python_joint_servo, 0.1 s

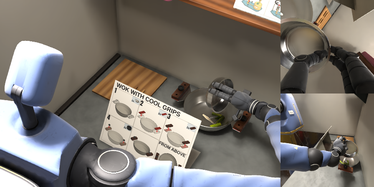R joints 81 73 -104 99 2 43 32, 794 -326 250, 31 93 -17, -55 32 77, 0, tips 0 -11 175, 15 10 178, -15 7 178. Torso joints 714. Base. Camera -450 -597 1549, 61 31 -73, 44 -90 -1
arm.servo_j([1.410, 1.269, -1.818, 1.731, 0.036, 0.753, 0.562])
arm.gripper.move(0.000)
arm.move_thumb(0.000, -0.011, 0.175)
arm.move_index(0.015, 0.010, 0.178)
arm.move_middle(-0.015, 0.007, 0.178)
torso.move(0.714)
base.move(0.000, 0.000, 0.000)

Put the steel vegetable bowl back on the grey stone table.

arm.servo_j([1.508, 1.274, -1.861, 1.756, -0.105, 0.703, 0.507])
arm.move_thumb(0.000, 0.008, 0.166)
arm.move_index(0.015, -0.010, 0.168)
arm.move_middle(-0.015, -0.013, 0.167)
torso.move(0.713)
